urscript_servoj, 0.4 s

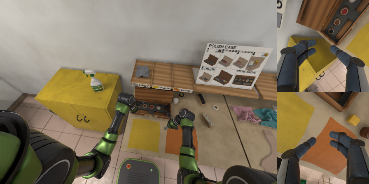R joints 5 -3 96 31 -107 50, 449 -196 930, 21 0 -98, 58 -80 13, 31, tips 0 -24 145, 12 23 146, -12 24 146. L joints -14 0 113 15 -105 39, 533 102 1066, 65 1 -76, -68 -43 -59, 32, tips 0 25 146, 12 -24 147, -12 -24 147. Torso joints 814. Base. Camera 105 10 1811, 59 9 -80, 14 -99 0
servoj([0.0868, -0.0504, 1.6676, 0.5437, -1.8697, 0.8780]) # right
rq_move(193) # right
set_thumb([0.000, -0.024, 0.145]) # right
set_index([0.012, 0.023, 0.146]) # right
set_middle([-0.012, 0.024, 0.146]) # right
servoj([-0.2487, -0.0068, 1.9723, 0.2572, -1.8283, 0.6743]) # left
rq_move(190) # left
set_thumb([0.000, 0.025, 0.146]) # left
set_index([0.012, -0.024, 0.147]) # left
set_middle([-0.012, -0.024, 0.147]) # left
set_torso([0.814])
set_base([0.000, 0.000, 0.0000])

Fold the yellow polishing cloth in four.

servoj([-0.0462, 0.0242, 1.5626, 0.5471, -1.8373, 0.9434]) # right
rq_move(192) # right
set_thumb([0.000, -0.025, 0.145]) # right
set_index([0.012, 0.024, 0.146]) # right
servoj([-0.2166, 0.0137, 1.7982, 0.3915, -1.8188, 0.8346]) # left
rq_move(189) # left
set_thumb([0.000, 0.026, 0.146]) # left
set_middle([-0.012, -0.025, 0.147]) # left
set_base([0.000, 0.000, 0.0001])
